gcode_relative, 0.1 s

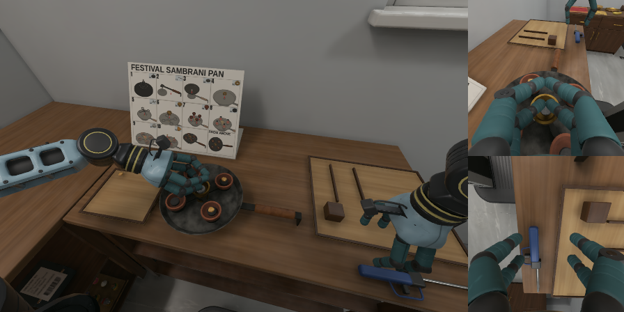R 334 -247 105, 0 0 -100, 100 4 0, 66, tips 19 -41 132, 19 41 131, -19 41 131, -19 -41 131. L 390 157 127, 18 -85 -49, -98 -21 0, 0, tips 19 5 131, 19 -8 131, -19 -8 130, -19 7 130. Base. Head 12 45. Camera 132 17 493, 69 15 -71, 21 -98 0

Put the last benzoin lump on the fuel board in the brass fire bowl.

T1 G91 G1 X0.0 Y0.0 Z0.0 A0.0 B0.0 C0.0 S65.8
T2 G91 G1 X0.3 Y3.2 Z6.8 A1.0 B0.2 C0.0 S0.0
